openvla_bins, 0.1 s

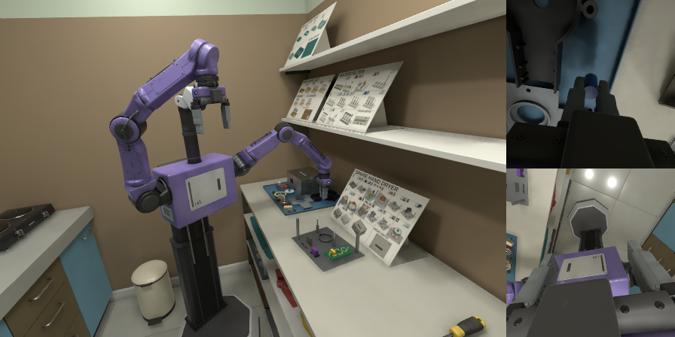R -126 -133 737, 9 95 30, -71 27 -65, 94. L 434 169 1410, 8 95 30, 24 27 -93, 18. Base. Camera 682, -8 -95 -30

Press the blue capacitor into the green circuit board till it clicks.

128 128 128 128 128 128 255 127 124 118 128 128 128 1 128 128 128
